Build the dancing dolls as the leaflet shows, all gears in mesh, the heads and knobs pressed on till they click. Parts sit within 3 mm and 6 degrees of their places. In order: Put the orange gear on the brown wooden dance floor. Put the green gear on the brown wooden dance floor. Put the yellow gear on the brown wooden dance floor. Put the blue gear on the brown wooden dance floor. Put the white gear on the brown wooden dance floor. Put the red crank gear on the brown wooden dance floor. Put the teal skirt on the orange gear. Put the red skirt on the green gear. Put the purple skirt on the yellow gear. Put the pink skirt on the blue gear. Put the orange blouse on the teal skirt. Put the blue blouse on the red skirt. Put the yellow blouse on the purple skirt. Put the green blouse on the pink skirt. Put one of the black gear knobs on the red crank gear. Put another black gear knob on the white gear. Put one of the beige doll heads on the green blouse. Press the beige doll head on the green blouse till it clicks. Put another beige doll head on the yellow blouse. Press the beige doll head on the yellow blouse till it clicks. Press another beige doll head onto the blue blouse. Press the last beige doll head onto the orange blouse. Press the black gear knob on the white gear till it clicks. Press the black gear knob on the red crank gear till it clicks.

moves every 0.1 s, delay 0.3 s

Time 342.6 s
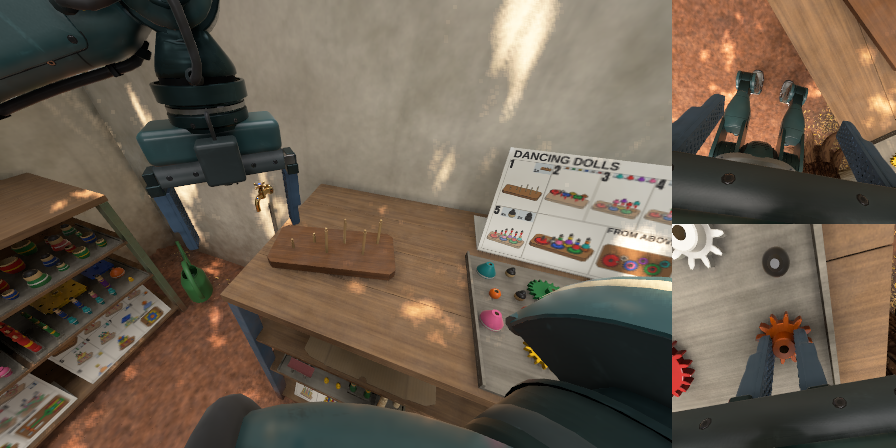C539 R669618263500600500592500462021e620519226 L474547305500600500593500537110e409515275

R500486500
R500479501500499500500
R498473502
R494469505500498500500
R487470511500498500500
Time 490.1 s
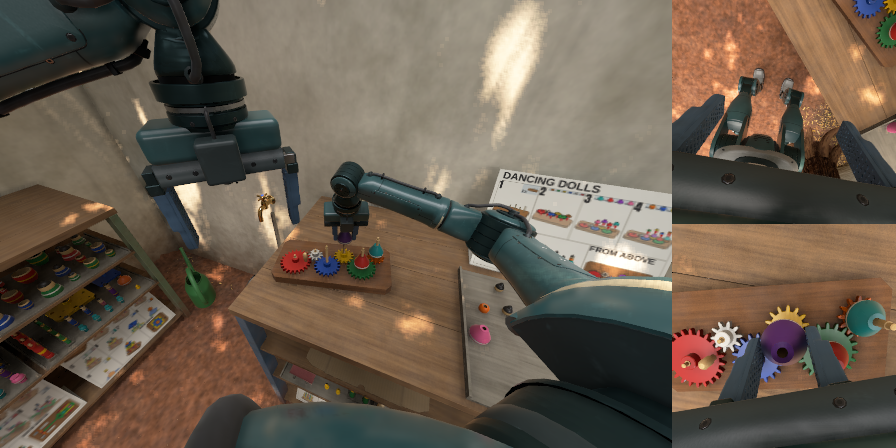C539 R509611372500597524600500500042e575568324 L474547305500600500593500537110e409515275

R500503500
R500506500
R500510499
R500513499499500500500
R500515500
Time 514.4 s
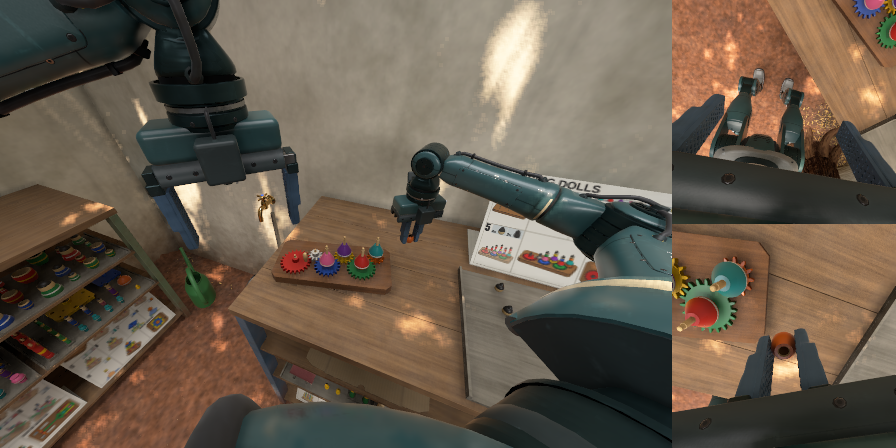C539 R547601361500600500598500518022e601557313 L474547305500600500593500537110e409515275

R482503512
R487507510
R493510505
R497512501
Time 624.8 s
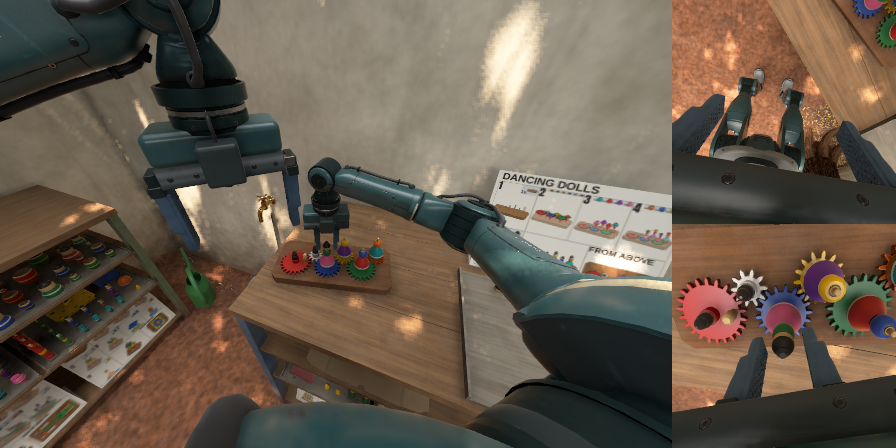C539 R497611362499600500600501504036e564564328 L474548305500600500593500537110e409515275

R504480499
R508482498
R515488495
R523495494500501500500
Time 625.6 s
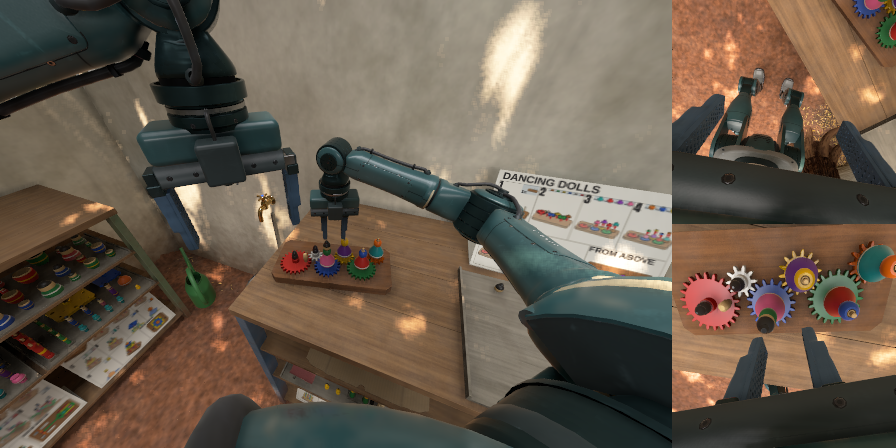C539 R505600360499600500600501503036e574560327 L474547305500600500593500537110e409515275

R549502488500504499500
R550502487499504500500
R548503489499504500500
R546504491500504500500
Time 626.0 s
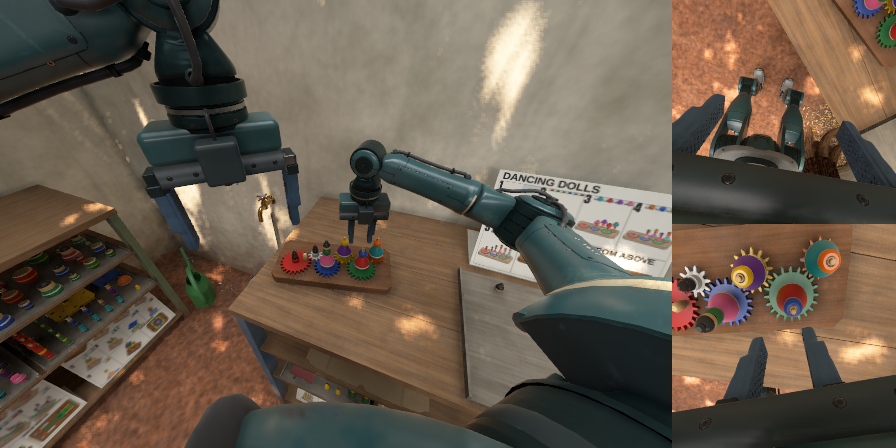C539 R524600355499600500600501499036e592560319 L474547305500600500593500537110e409515275

R546505492500504500500
R547506493500505500500
R546506493499505499500
R546506494499504499500
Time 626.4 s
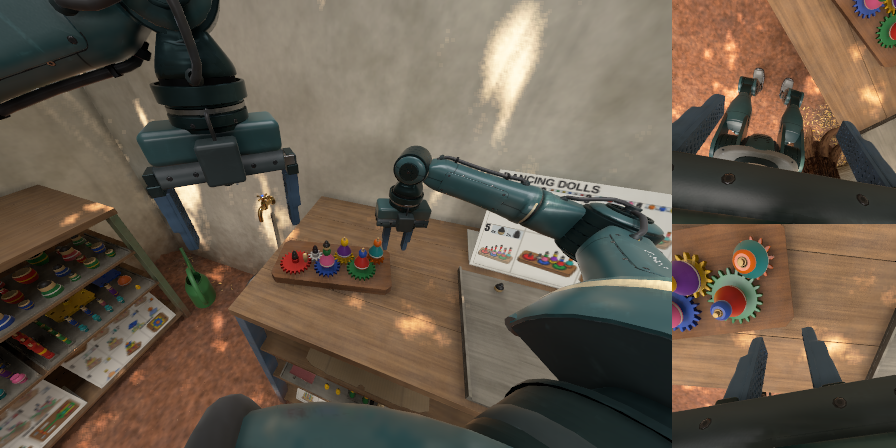C539 R544602350499600500600501493036e608555307 L474547305500600500593500537110e409515275

R548507495500504500500
R550509496500505500500
R550510497500505500500
R550510498500504499500
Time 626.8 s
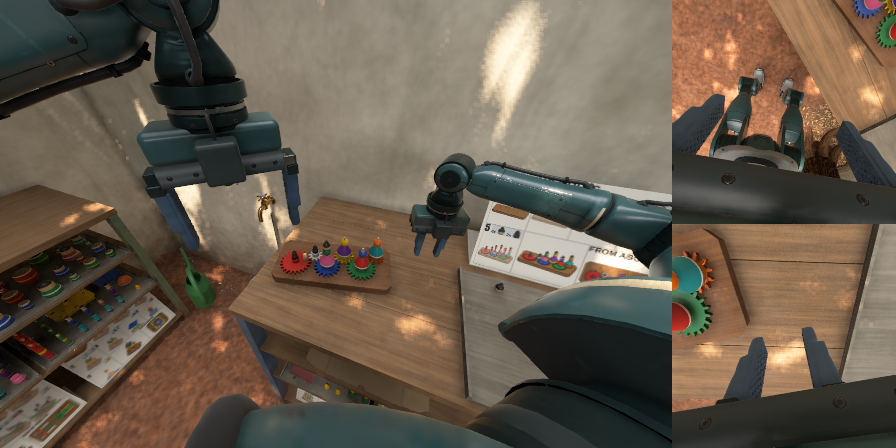C539 R564604347499600500599501486036e620547293 L474547305500600500593500537110e409515275

R549511498500504499500
R548512499500503500500
R547514499500503500500e505491485
R546515498500503500500
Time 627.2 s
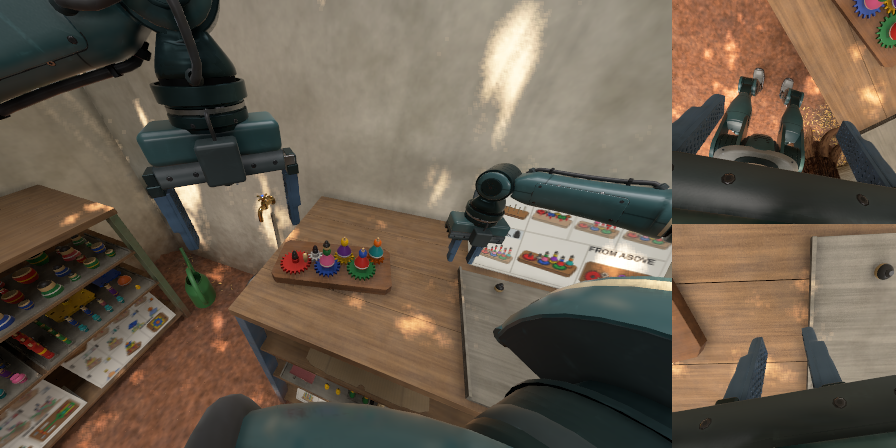C539 R586609346500600500598500480036e625538282 L474547305500600500593500537110e409515275

R542515498500502500500
R538517498
R528521498500501499500
R520524498
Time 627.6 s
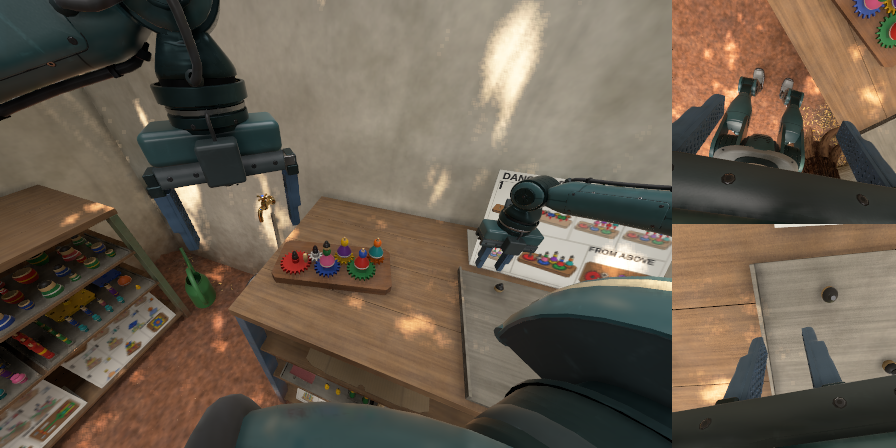C539 R606615345499600500597501476036e626534277 L474547305500600500593500537110e409515275

R510525498
R503524499
R500521500
R500517501
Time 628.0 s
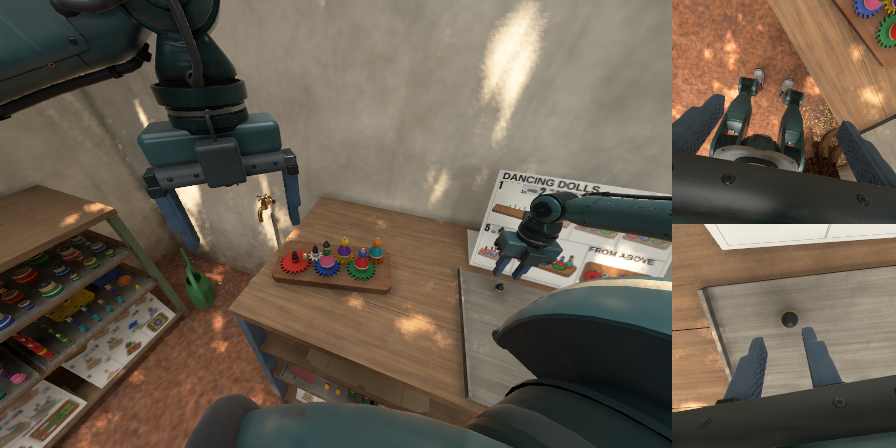C539 R617624344500600499597500475036e626535278 L474548305500600500593500537110e409515275

R500515501
R500514500
R499510500
R500506500
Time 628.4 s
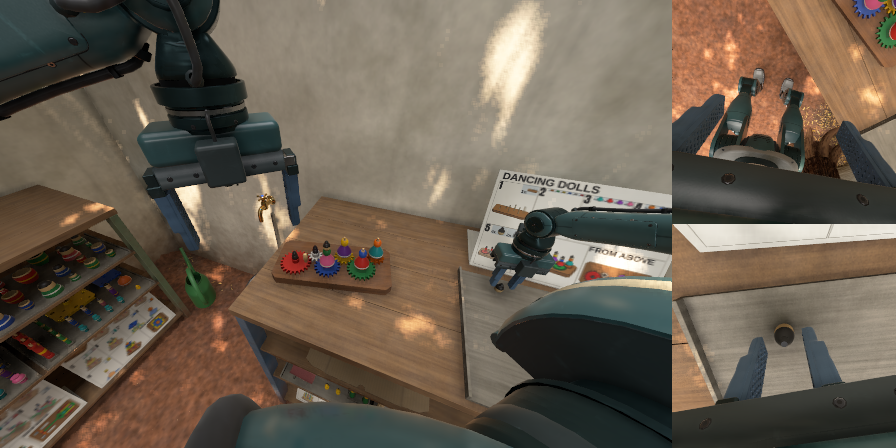C539 R617632344500600500597500475036e625538280 L474548305500600500593500537110e409515275

R500503500
hold
hold
R500500500500500500465
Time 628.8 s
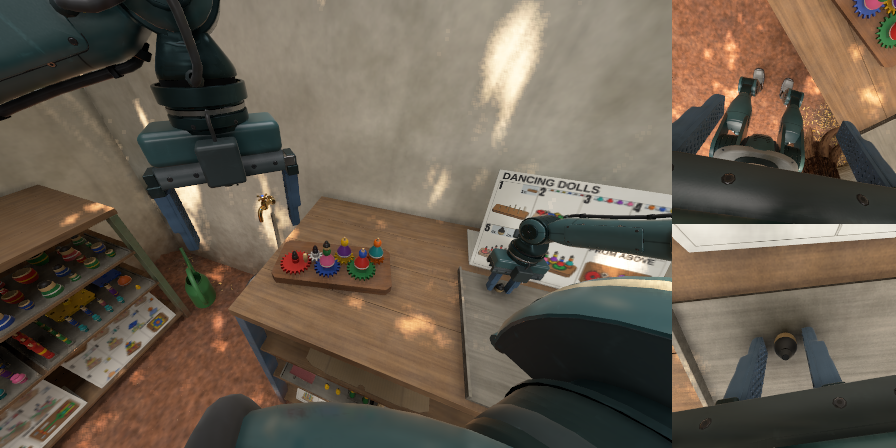C539 R617637344500600500597500475036e625539282 L474548305500600500593500537110e409515275

hold
hold
hold
hold
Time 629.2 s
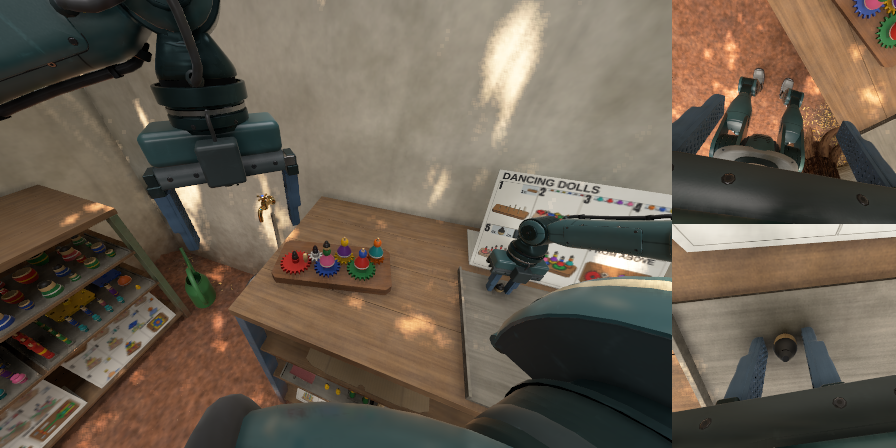C539 R617637344500600500597500475026e625539282 L474548305500600500593500537110e409515275

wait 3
R501496500
R501492500
R500486500
R499479500500499500500
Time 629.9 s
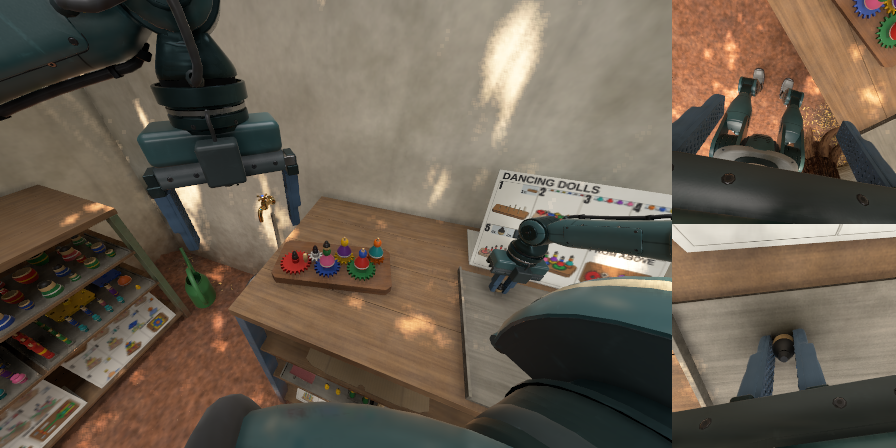C539 R617636344500600500597500475020e625539282 L474548305500600500593500537110e409515275

R499471501
R497465503500499500500
R489465504
R481469504500498500500
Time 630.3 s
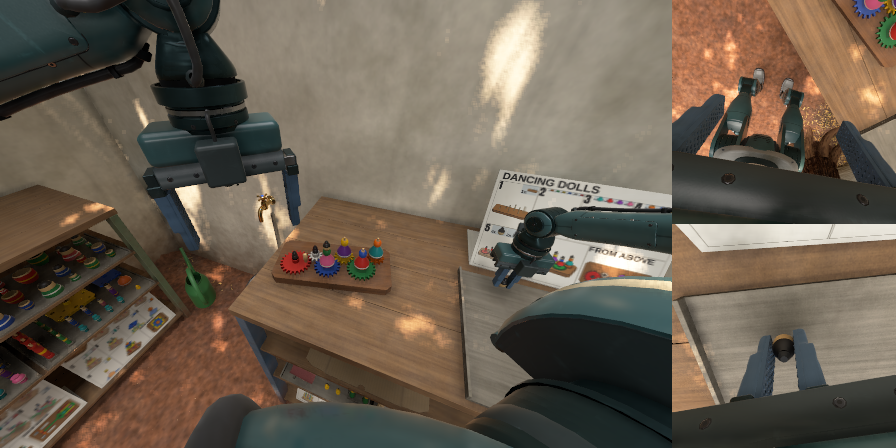C539 R617629344500600500597500475020e625537280 L474548305500600500593500537110e409515275

R471475505
R464480506499498500500
R458485507499497501500
R455488509500497501500
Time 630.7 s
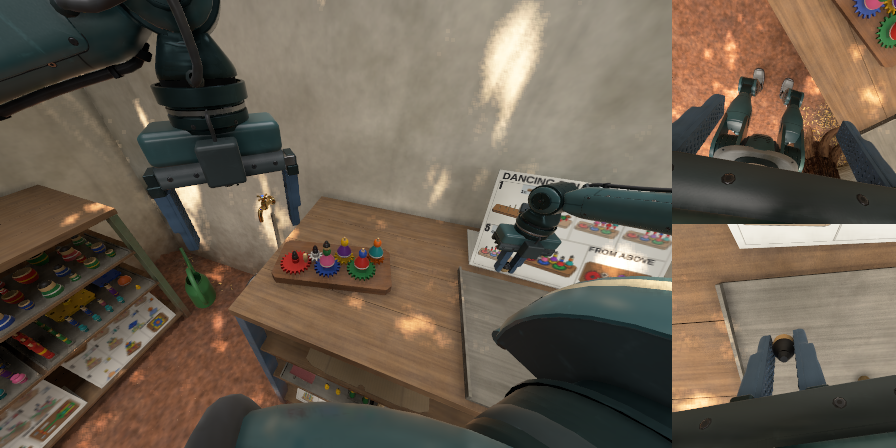C539 R609614346500600500597500478020e626534277 L474548305500600500593500537110e409515275

R454489508500498500500
R454490507500497500500
R454490507500497500500
R453490509500497500500
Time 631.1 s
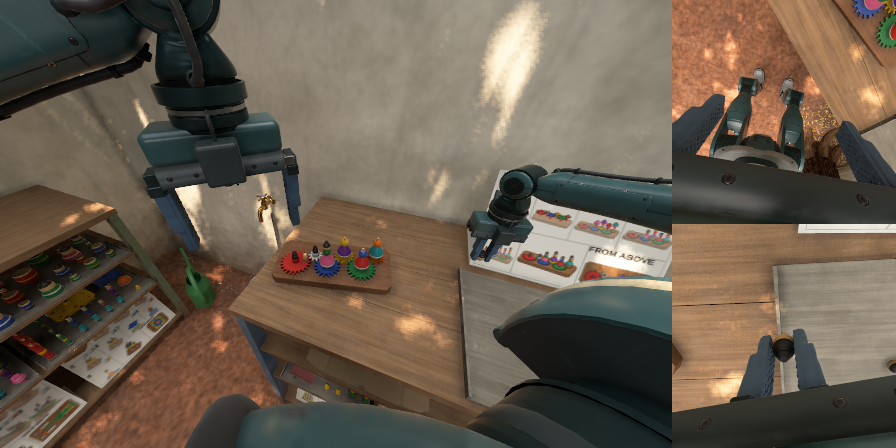C539 R593609349500600500598500481020e625537281 L474548305500600500593500537110e409515275

R452491511500497500500
R451492512500497501500e477519533
R452493512500497500500
R453494512500497500500
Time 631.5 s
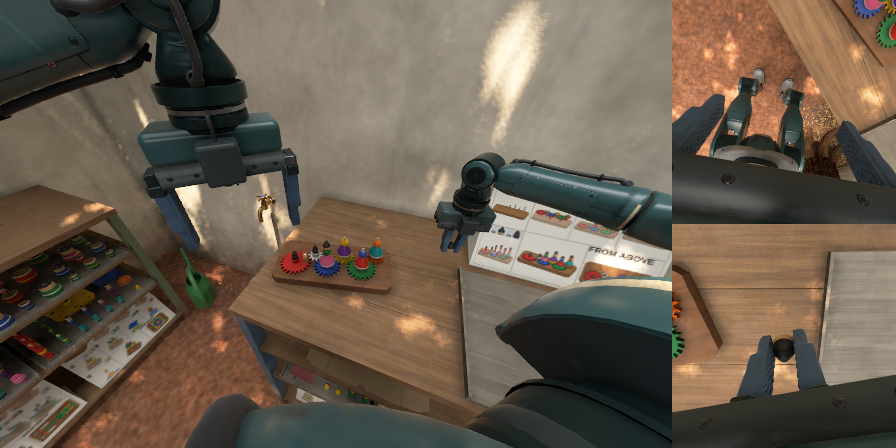C539 R570604353500600500599500486020e618548295 L474547305500600500593500537110e409515275

R454496513500497500500
R454497514
R455499515501498500500
R454501515500497501500
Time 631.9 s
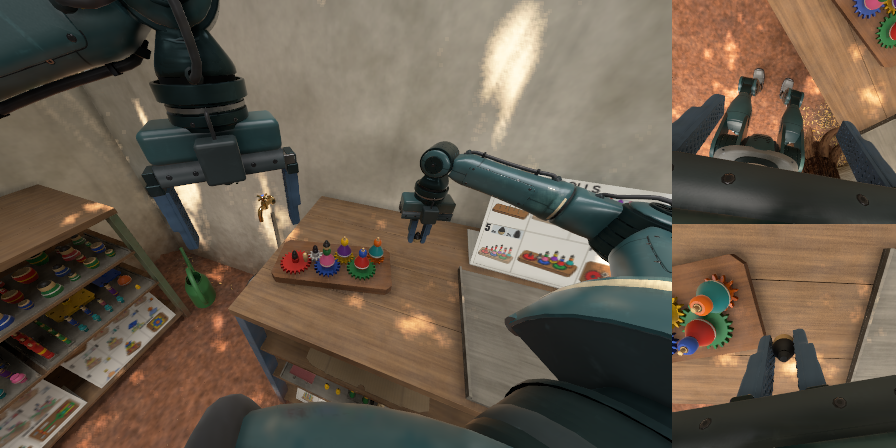C539 R553601358500600499599500490020e609553306 L474547305500600500593500537110e409515275

R453502513
R454501512501498500500
R459499512
R465499511501499500500
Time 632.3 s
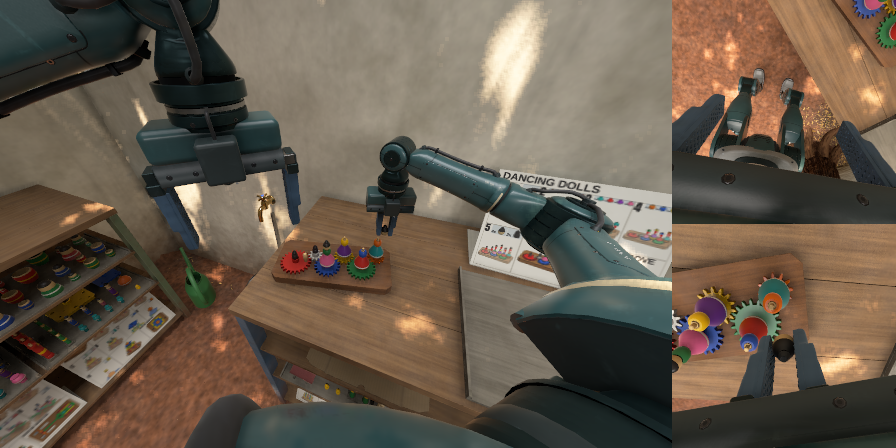C539 R530601365500600499600500493020e589559321 L474547305500600500593500537110e409515275

R471501509
R477505506
R484509503
R490512501
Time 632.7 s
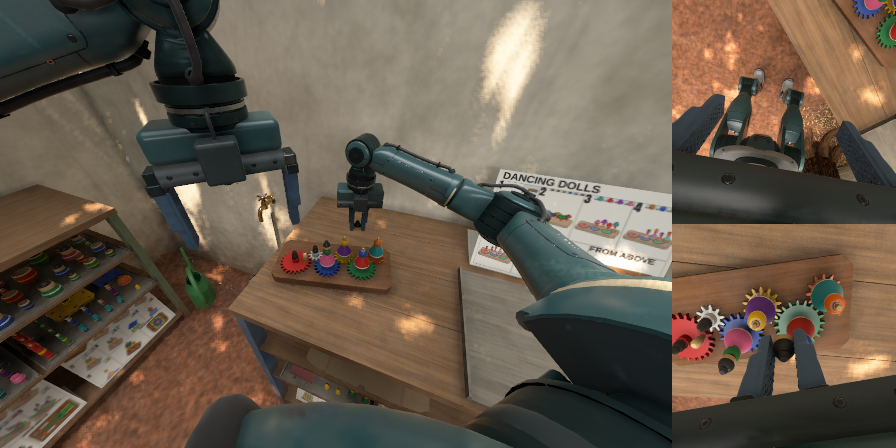C539 R515601370500600500600500495020e574560327 L474547305500600500593500537110e409515275

R496514500
R499513500e500501499
R500510500
R500505500
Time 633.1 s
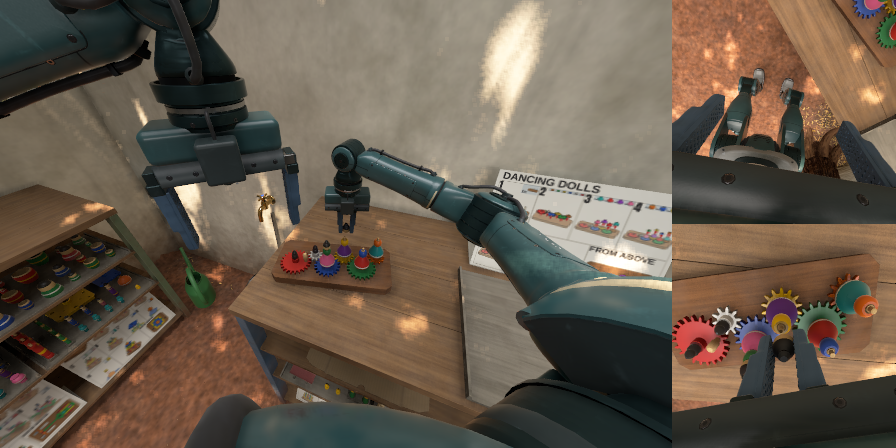C539 R510605371500600500600500495020e570561328 L474547305500600500593500537110e409515275

R500503500
hold
hold
hold
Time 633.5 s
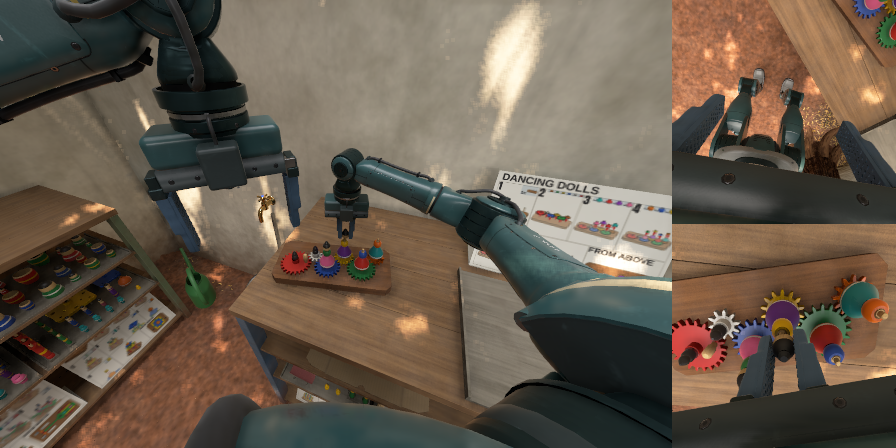C539 R510609371500600500600500495020e570563327 L474548305500600500593500537110e409515275

hold
hold
hold
R500499500
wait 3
R499502500
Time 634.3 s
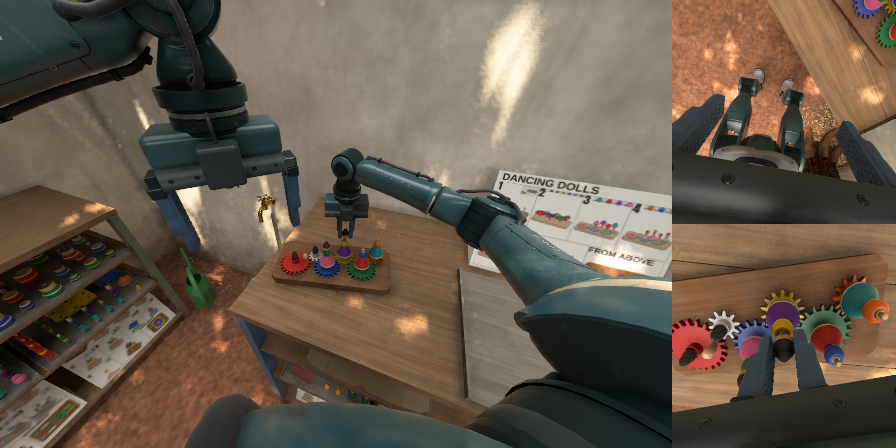C539 R510609371500600500600500495020e570563327 L474548305500600500593500537110e409515275

R499503501
R499504500
R499504499
R499505499
R500504500
R500503500
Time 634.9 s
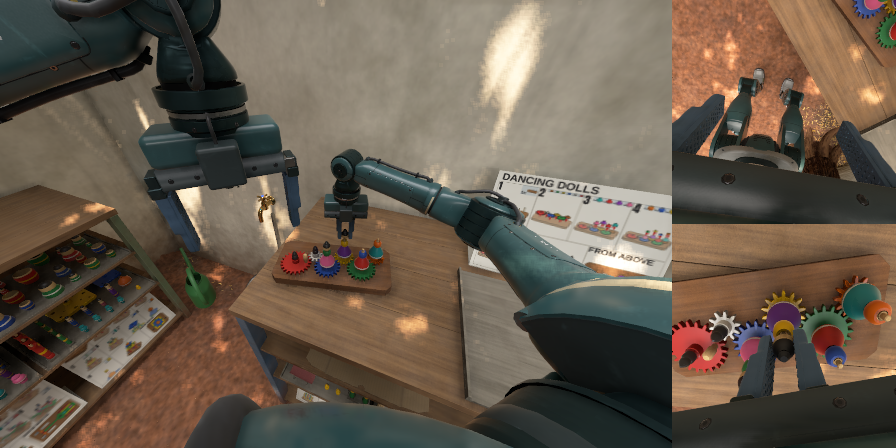C539 R509610371500600500600500495020e570564327 L474548305500600500593500537110e409515275

hold
hold
R499503500
R499505501
R499506501
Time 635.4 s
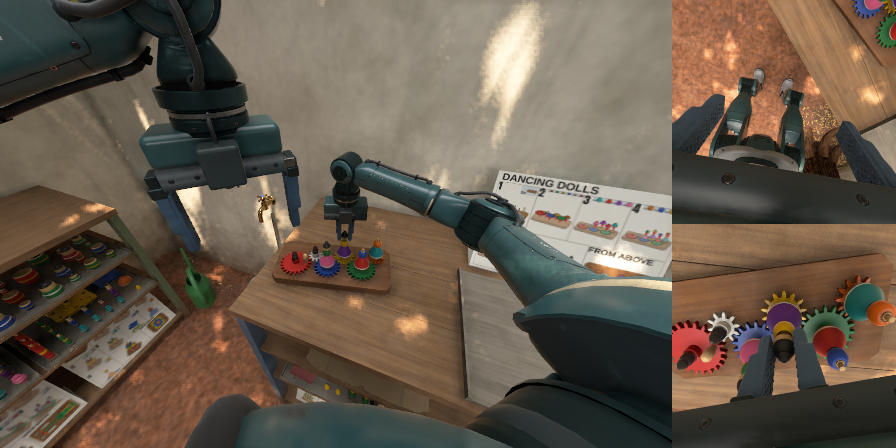C539 R509611371500600500600500495020e570564327 L474548305500600500593500537110e409515275

R499507501
R499508501
R499509501
R499509501
R499509501
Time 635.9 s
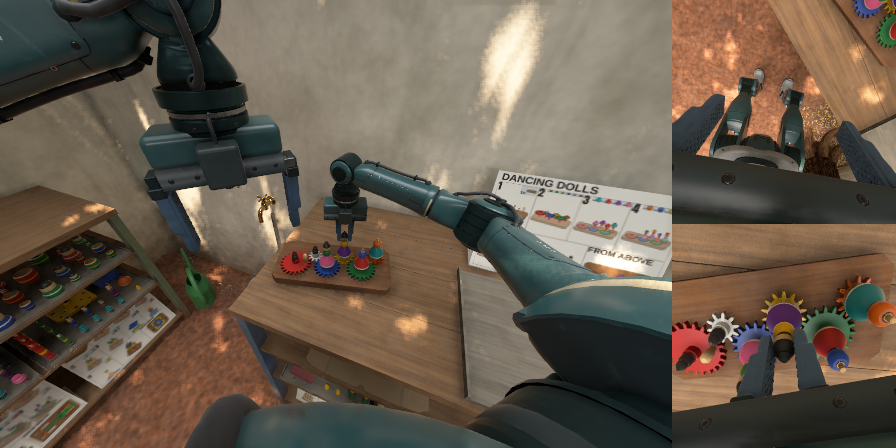C539 R509612372500600500600500495020e569564328 L474548305500600500593500537110e409515275

hold
R500509500499499500500
hold
hold
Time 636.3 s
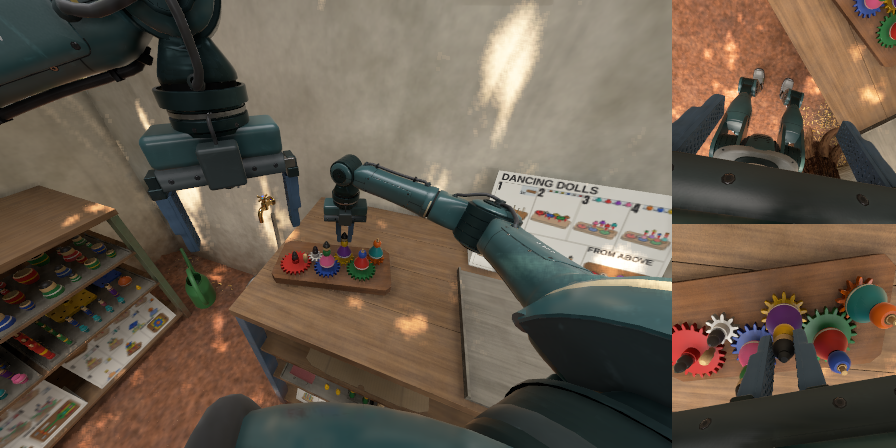C539 R509613372500600500600500495020e569565328 L474548305500600500593500537110e409515275

R499510500
R500511500
R500512500
R500513500
hold
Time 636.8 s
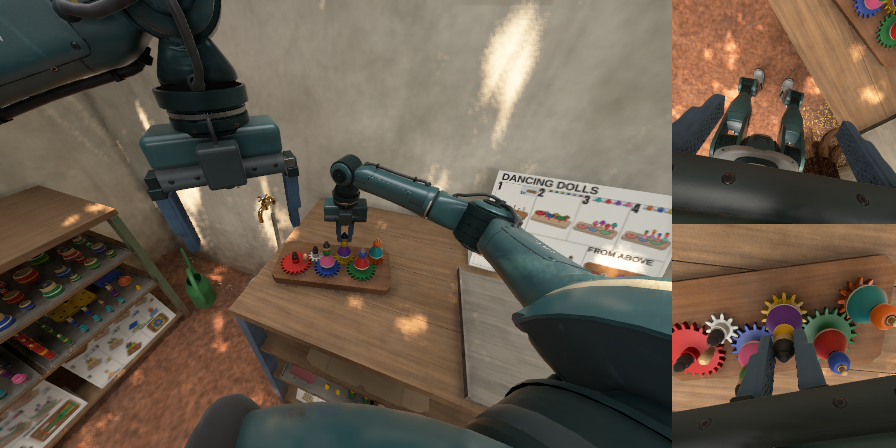C539 R509613372500600500600500495020e569565328 L474548305500600500593500537110e409515275

hold
R500511500
hold
hold
